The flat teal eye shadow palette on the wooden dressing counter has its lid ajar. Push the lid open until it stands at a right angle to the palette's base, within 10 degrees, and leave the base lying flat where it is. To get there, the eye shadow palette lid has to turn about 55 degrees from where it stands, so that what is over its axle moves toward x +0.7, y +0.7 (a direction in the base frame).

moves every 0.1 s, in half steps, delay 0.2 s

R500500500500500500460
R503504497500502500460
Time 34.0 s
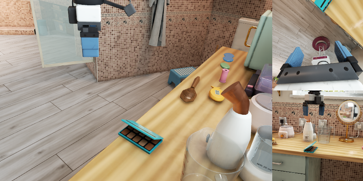C532 R474554384500600500517500402094e334435365

R507508493503504500460
R516516485504510499500
R525524474507518499460
R536538465509524498460
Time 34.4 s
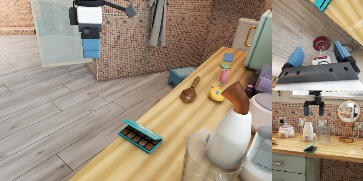C532 R475555383500600501515501401081e335435365

R543548461513528496460
R545556457514532495460
R543562458514534495469
R542566460513534496500
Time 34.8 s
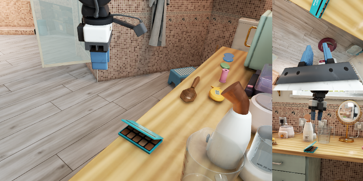C532 R482562376502600507500507400031e343438363

R540568464513532496500
R539570465514532495500
R537570466514534495500
R534576469513534496500
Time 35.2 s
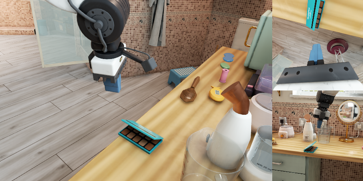C532 R491577367508598517474518405000e354443359

R531574472513532496500
R527572476513530496500
R521564481512526495500
R515552489509520498500
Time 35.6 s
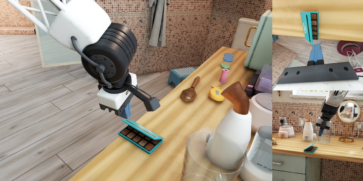C532 R498592361515596524453528416000e365449356

R509534492506514497500
R506520495503510497500
R503512497501506499500
R501506499
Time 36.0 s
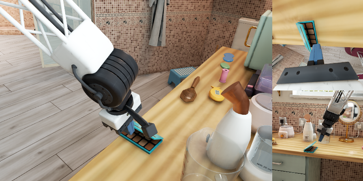C532 R501602359521594527443534425000e371454353

hold
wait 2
R501506501
R501514504
R505526509
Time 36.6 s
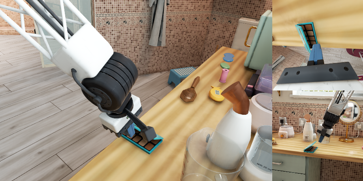C532 R502603358521594527441534426000e372455353

R508534512
R513542518
R516542521
R519536524
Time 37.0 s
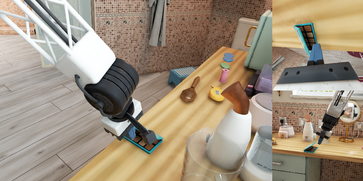C532 R502607360521594527441534426000e375457354

R517524525
R515502522
R513484518
R515476516
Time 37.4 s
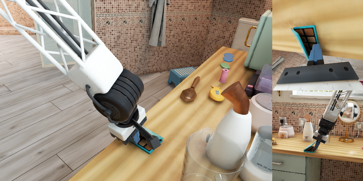C532 R506615364521594527441534426000e381461355

R515476516
R516476518
R516478521
R516482523
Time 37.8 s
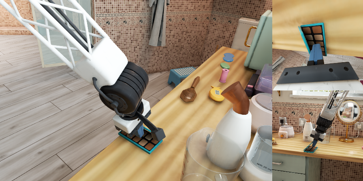C532 R509611368521594527441534426000e381461357

R519486524
R520490525
R520492525
R516496521
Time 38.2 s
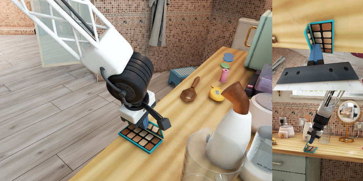C532 R513607373521594526441534426000e382460359

R512498513
R505500506
hold
R500500500
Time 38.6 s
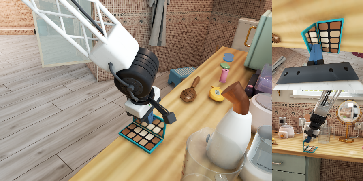C532 R516606377521594527441534426000e383461361

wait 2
R495494494
R491484487501500499540
R485466481501500499540
R481448476500500500540
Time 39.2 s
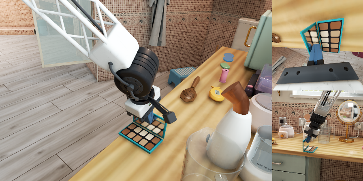C532 R516606376521594527442534426000e383461361

R483426478499500501540
R485414481500500500540
R491416487500500500540
R492430491501500501540
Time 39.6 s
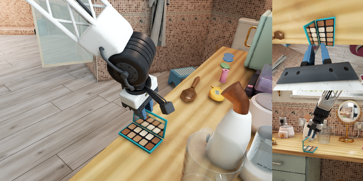C532 R512596372522594527442534426022e376456359

R496448496501500501540
R500468497500500500529
R500486500
R500494500
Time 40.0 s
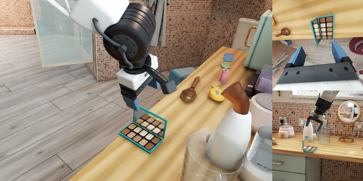C532 R511580370522594527441535427087e368450358

hold
hold
hold
hold
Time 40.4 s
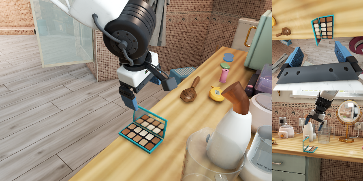C532 R511579370522594527442535427094e367450358

hold
hold
hold
hold
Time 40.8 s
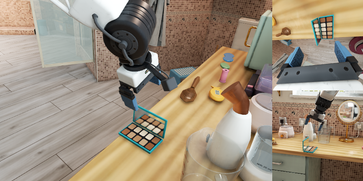C532 R511579370522594527442535427094e367450358

hold
hold
hold
hold
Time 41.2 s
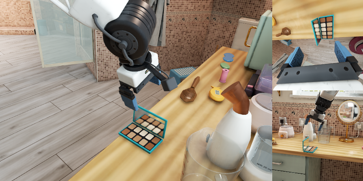C532 R511579370522594527442535427094e367450358

done
